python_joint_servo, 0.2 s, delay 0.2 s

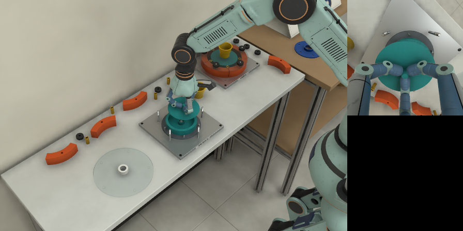R joints -22 35 91 -4 47 -63, 495 201 927, 0 -1 -100, 5 100 -1, 9, tips 0 -13 132, 11 6 132, -11 6 132. Torso joints 288. Base. Camera -85 1023 1932, 42 -55 -72, -79 -61 1
arm.servo_j([-0.379, 0.617, 1.595, -0.068, 0.820, -1.097])
arm.gripper.move(0.009)
arm.move_thumb(0.000, -0.013, 0.132)
arm.move_index(0.011, 0.006, 0.132)
arm.move_middle(-0.011, 0.006, 0.132)
torso.move(0.288)
base.move(0.000, 0.000, 0.000)

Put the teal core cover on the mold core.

arm.servo_j([-0.394, 0.651, 1.566, -0.067, 0.812, -1.084])
arm.gripper.move(0.000)
arm.move_thumb(0.000, -0.009, 0.130)
arm.move_index(0.005, 0.002, 0.128)
arm.move_middle(-0.005, 0.003, 0.128)
